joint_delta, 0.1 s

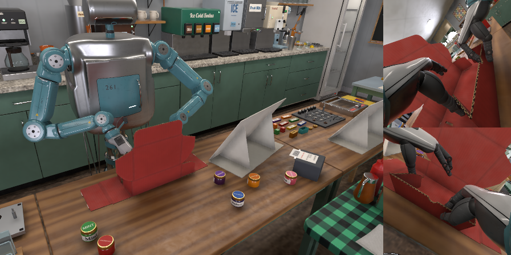R joints 10 26 -56 127 -8 -75 66, 332 -42 48, 1 26 -97, 100 4 2, 0, tips 14 39 124, 20 51 125, 4 52 125. L joints 31 48 -68 114 4 -16 39, 405 56 74, 31 -39 -87, -53 69 -50, 96, tips 15 11 123, 22 -106 124, 4 -106 125. Torso joints 339. Base. Camera 1282 -382 706, -74 51 -44, 55 83 4

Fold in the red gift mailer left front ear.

R499500499493500504500500t501527487i499482491m501492496 L499499501500500499500500t501500501i500500500m500500500 B500500500
